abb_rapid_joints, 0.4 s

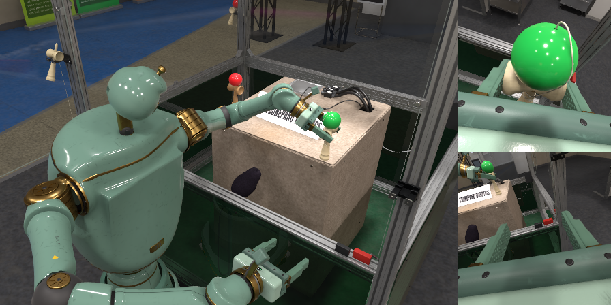R joints 107 34 -102 82 -7 41 -103, 595 4 1117, 11 98 -14, 99 -11 0, 77. L joints -30 60 70 121 -129 70 -9, 435 570 1107, 89 13 -44, 14 -99 0, 70. Torso joints 276. Camera 881 -579 1798, -51 66 -54, 79 61 0
T_ROB_R: MoveAbsJ [106.8,33.8,-102.3,82.3,-6.9,41.5,-102.9], vmax, fine, tool0;
T_ROB_R: g_MoveTo 77.4;
T_ROB_L: MoveAbsJ [-29.9,59.8,69.9,120.9,-129.2,70.3,-8.8], vmax, fine, tool0;
T_ROB_L: g_MoveTo 69.7;
Set_torso [276.4];

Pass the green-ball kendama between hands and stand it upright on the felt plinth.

T_ROB_L: MoveAbsJ [-31.3,56.1,73.4,113.6,-139.0,71.5,-6.6], vmax, fine, tool0;
T_ROB_L: g_MoveTo 59.5;
